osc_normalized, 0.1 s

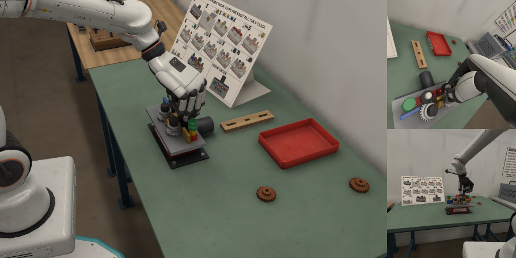R 523 138 126, 0 0 -100, 79 -62 0, 1, tips 22 50 176, 22 81 178, 9 63 91, -14 61 80, -31 59 73. Base. Camera 358 -676 755, 17 75 -64, 98 -22 0

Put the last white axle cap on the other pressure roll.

[0.000, -0.001, -0.006, 0.000, 0.000, 0.000, 1.00, 0.000, 0.000, 0.000, 0.000, 0.000, 0.000, 0.000, 0.000, 0.000, -0.006, -0.001, -0.005, 0.005, 0.008, -0.009, 0.000, 0.000, 0.000]
